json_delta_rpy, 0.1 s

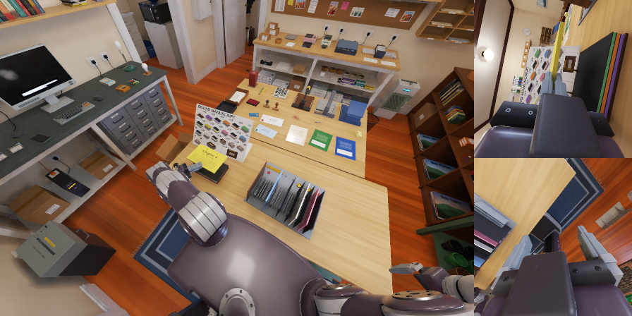R 255 -417 307, 1 -1 -100, -56 -83 0, 94. L 327 514 123, 88 -48 1, -1 -3 -100, 7. Base. Head 33 54. Camera 3 42 917, 50 32 -81, 54 -84 0

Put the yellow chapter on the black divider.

{"left": {"grip": 0.00}}
